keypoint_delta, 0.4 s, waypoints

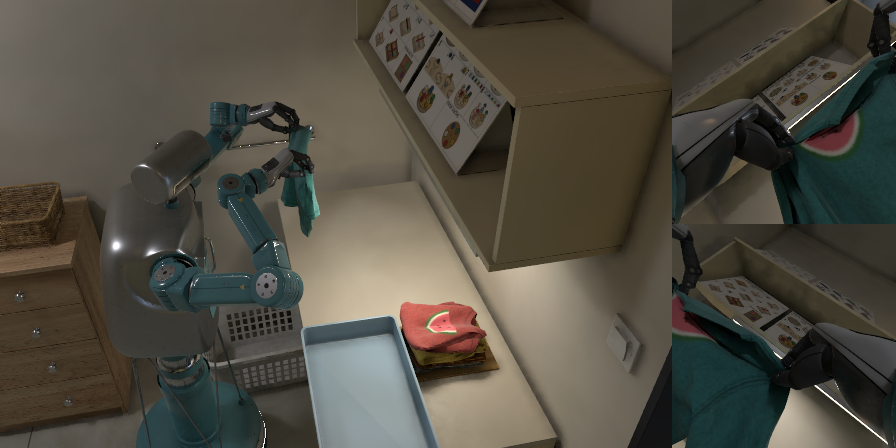R -103 845 1372, 70 56 44, 47 -83 30, 0, tips 13 38 126, 18 49 125, 5 49 126. L -153 848 1604, 80 59 -12, -58 81 8, 2, tips 13 -39 123, 22 -55 125, 5 -57 124. Base. Camera 1378, -2 60 80, 100 3 0

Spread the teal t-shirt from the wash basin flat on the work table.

R501500498500500500500500500t504523491i502488495m500494497 L501500499502496499497503500t503486495i499509497m500504498 B501500500
